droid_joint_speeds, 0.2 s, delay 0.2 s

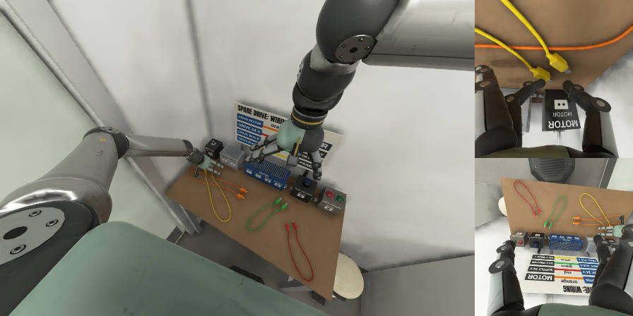R joints 123 15 -92 111 -84 32 97, 411 -6 483, 0 0 -100, 0 100 0, 126, tips 0 -76 145, 23 103 129, 0 74 147, -23 103 129. L joints 68 50 -111 73 -25 -18 16, 632 417 37, 45 7 -89, 4 99 10, 27, tips 0 24 145, 23 -97 134, 0 -21 147, -23 -98 133. Torso joints 911. Base. Camera 129 29 814, 61 23 -76, 35 -94 0

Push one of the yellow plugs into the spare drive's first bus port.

[0.00, -0.01, 0.00, -0.01, 0.00, 0.00, 0.00, 0.00, 0.000, 0.000, 0.000, 0.000, 0.000, 0.000, 0.000, 0.000, 0.000, 0.000, 0.000, 0.000, -0.01, -0.02, 0.00, -0.04, 0.01, 0.02, -0.01, 0.78, 0.000, 0.000, 0.000, 0.000, 0.005, 0.009, 0.000, 0.000, 0.000, 0.000, 0.000, 0.000, 0.000, 0.000, 0.000, 0.00]
